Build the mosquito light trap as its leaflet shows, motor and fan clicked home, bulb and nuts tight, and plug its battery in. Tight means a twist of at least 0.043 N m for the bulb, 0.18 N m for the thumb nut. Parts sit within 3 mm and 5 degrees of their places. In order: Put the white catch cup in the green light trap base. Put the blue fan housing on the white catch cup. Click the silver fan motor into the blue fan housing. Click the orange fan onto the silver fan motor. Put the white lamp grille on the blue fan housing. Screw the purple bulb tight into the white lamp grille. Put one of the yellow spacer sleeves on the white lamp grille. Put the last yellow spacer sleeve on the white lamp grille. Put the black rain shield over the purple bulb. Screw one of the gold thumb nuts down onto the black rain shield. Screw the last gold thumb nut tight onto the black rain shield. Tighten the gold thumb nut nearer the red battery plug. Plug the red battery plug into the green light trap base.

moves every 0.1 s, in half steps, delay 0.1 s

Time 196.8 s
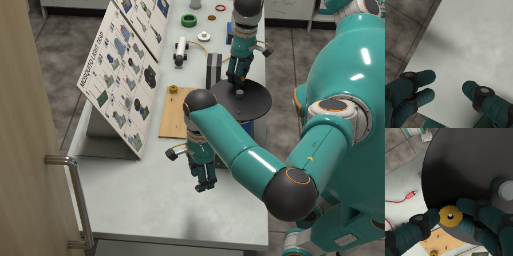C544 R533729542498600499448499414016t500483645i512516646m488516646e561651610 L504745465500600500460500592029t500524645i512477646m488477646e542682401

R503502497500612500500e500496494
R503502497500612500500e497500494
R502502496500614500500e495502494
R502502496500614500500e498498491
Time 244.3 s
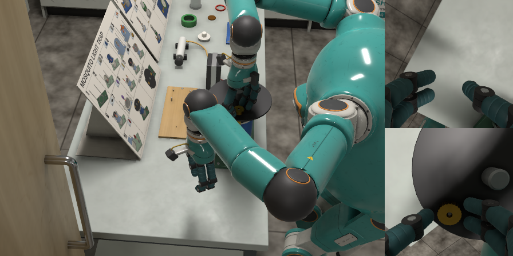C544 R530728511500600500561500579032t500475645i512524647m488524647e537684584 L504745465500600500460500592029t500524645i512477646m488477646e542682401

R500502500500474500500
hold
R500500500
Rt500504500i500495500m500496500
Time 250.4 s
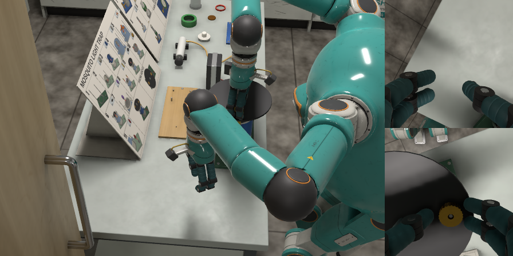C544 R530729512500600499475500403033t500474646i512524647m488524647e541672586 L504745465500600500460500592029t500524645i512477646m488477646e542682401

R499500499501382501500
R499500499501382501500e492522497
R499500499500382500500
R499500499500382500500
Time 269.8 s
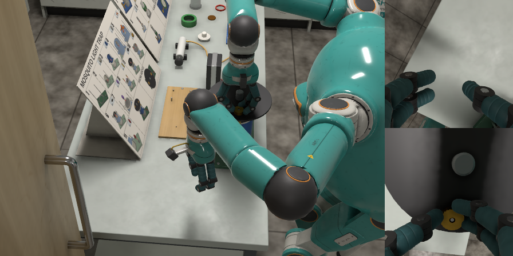C544 R529729512500600500599500510013t500485644i512511645m488520647e538682585 L504745465500600500460500592029t500524645i512477646m488477646e542681401

R499500493499506501500
R499500493499506501500
R500500494500506500500
R500500494500506500500
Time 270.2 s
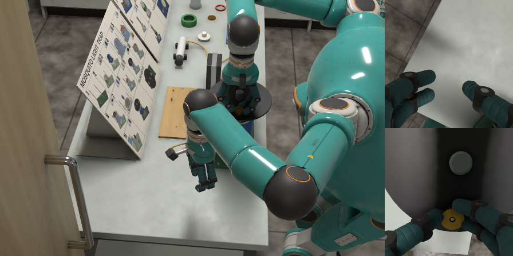C544 R529729512501600500600499506013t500485644i512512645m488520647e538682585 L504745465500600500460500592029t500524645i512477646m488477646e542681401

R500500494499506501500
R500500494499506501500
hold
hold
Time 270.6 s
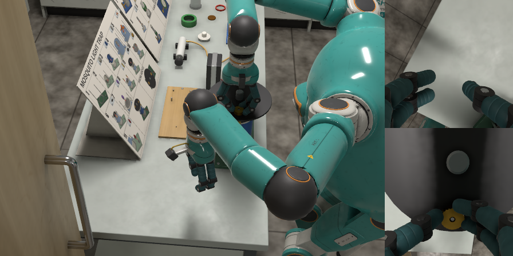C544 R529729512500600500600500501013t500485644i512512645m488520647e538682585 L504745465500600500460500592029t500524645i512477646m488477646e542681401

R500500494500504500500
R499500496500510500500e501494499
R500500494500512500500e503490500
R500500494499512501500
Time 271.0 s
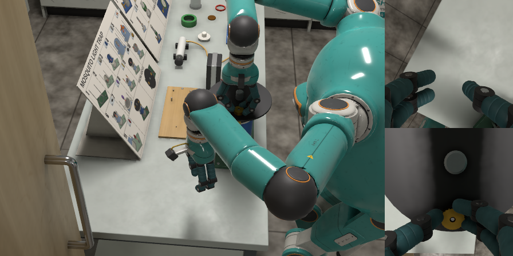C544 R529729512501600501600499497013t500486644i512512645m488520647e538681585 L504745465500600500460500592029t500524645i512477646m488477646e542681401

R500500494499512501500
R499500496500512500500
R500500494500512500500i500496499m500470486
R499498493499512501500
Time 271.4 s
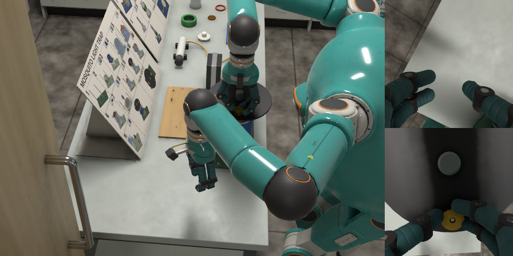C544 R529729513501600501599500489013t500486644i512511644m488520647e538680585 L504745465500600500460500592029t500524645i512477646m488477646e542681401

R499498493499512501500
R499500493500512500500
R499500493500512500500
R497498494499510501500t500519491i500499500
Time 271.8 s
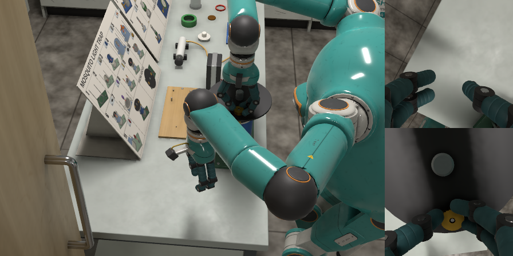C544 R529729513501600501598499479012t500486644i512509644m488520647e538680585 L504745465500600500460500592029t500524645i512477646m488477646e542681401

R497498494499506501500
hold
Rm500469485
hold
R498500491t500514494m500476490
R499500490499498501500t500505498m500491497
R501500489499492501500t500499500i500501500m500501500
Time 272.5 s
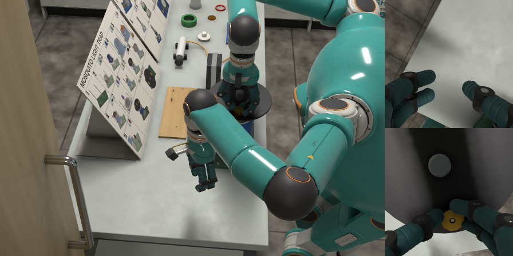C544 R529729513501600501597500476012t500486644i512509645m488520647e538680586 L504745465500600500460500592029t500524645i512477646m488477646e542681401

R502502485499486501500t500498500i500502500m500502500
R502502485497484500500t500497500i500504500m500503500
R502502485497488500500t500497500i500505500m500504500
Rt500492500i500513501m500505499
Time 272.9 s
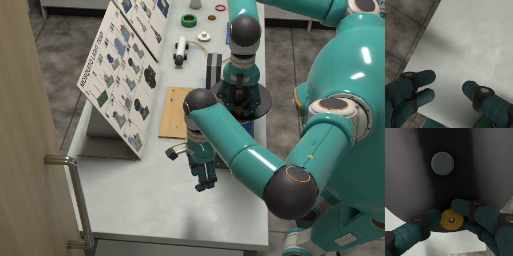C544 R530729512500600501599500483017t500482644i512511645m488522647e538680585 L504745466500600499460500592029t500524645i512477646m488477646e542681401

Rt500491501i500515502
Rt500493501i500514502
Rt500498501i500506501m500499500
Ri500500501
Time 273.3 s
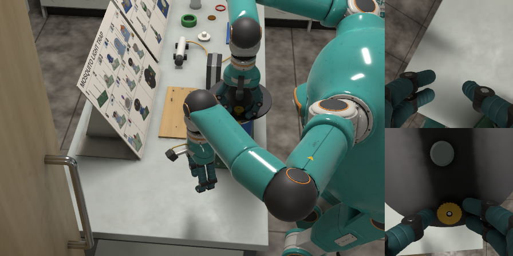C544 R530729510500600500599500485035t500474645i512525646m488526647e538681584 L504745465500600500460500592029t500524645i512477646m488477646e542681401

R501500501i500497500
hold
Rt500508500i500492500m500492500
R500500503500502500500t500512500i500487500m500488500
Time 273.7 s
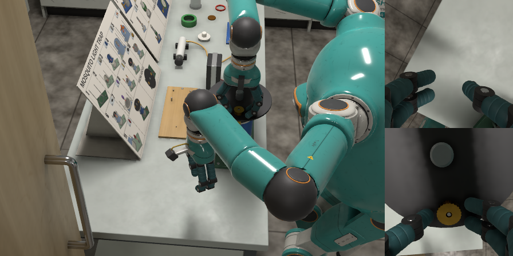C544 R530729511500600500599500486033t500474646i512525647m488525647e538681584 L504745465500600500460500592029t500524645i512477646m488477646e542681401

R498500504t500512500i500487500m500488500
Rt500503499i500497499m500498499
R500500500500504500500t500509495i500494496m500495497
R499502501500510500500t500518490i500487493m500489494
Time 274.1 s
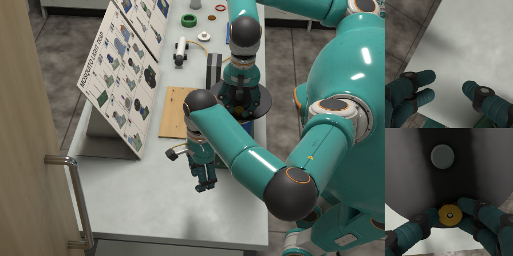C544 R530729511500600500599500484019t500481646i512518647m488517647e538680585 L504745465500600500460500592029t500524645i512477646m488477646e542681401

R499500501500514500500t500522489i500484493m500485494
R500498500500518500500i500483493m500486494
R503498500500520500500t500522490i500482493m500484494
R503498500500520500500m500485494
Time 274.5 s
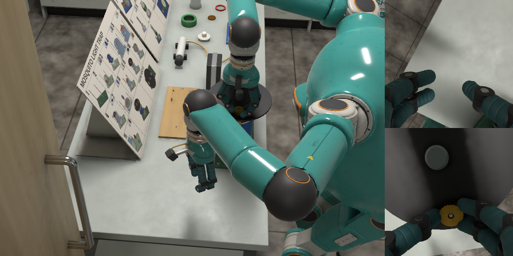C544 R529729511500600500597500475015t500484644i512517646m488515645e538680585 L504745465500600500460500592029t500524645i512477646m488477646e542681401

R503498500500516500500
R501498499500512500500
R501498499500508500500
R503498497500508500500
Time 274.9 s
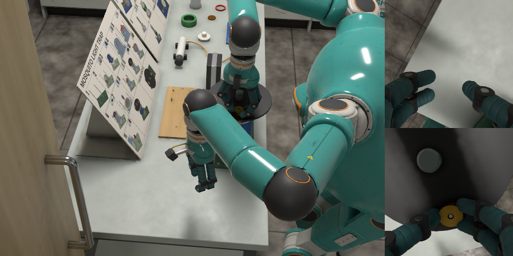C544 R529729511500600500593500465015t500483645i512516646m488515645e538680585 L504745465500600500460500592029t500524645i512477646m488477646e542681401

R503498497500506500500e503490500
R503498497500506500500
R502498496500510500500
R502498496500514500500
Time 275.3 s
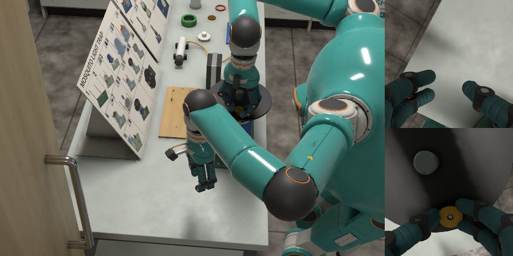C544 R530729511500600500591500459015t500483645i512515646m488515645e539679585 L504745465500600500460500592029t500524645i512477646m488477646e542682401

R502498496499518501500
R502500496499520501500
R502500496500516500500
R502500496500512500500
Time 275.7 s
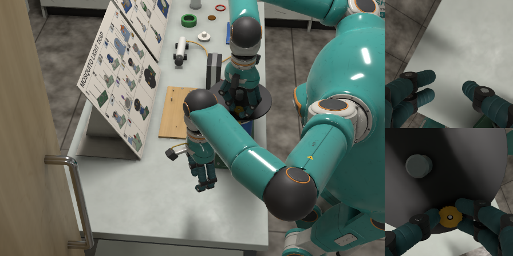C544 R530729511499600500586500448015t500483645i512515646m488515646e539678585 L504745465500600500460500592029t500524645i512477646m488477646e542682401

R502500496500508500500
R500500497499508499500t500523489i500485494
R500500497499508499500
R500500497500508500500
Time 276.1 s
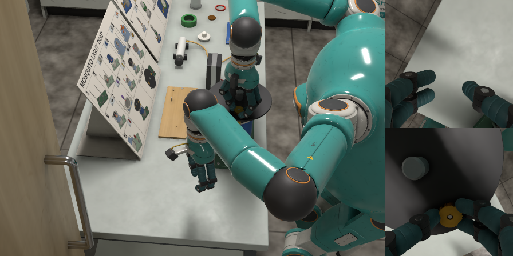C544 R530729511500600500582500443015t500483645i512515646m488515646e539678585 L504745465500600500460500592029t500524645i512477646m488477646e542682401

R500500497500506500500
R500500497500506500500
R500500497499508501500
R500500497499508501500
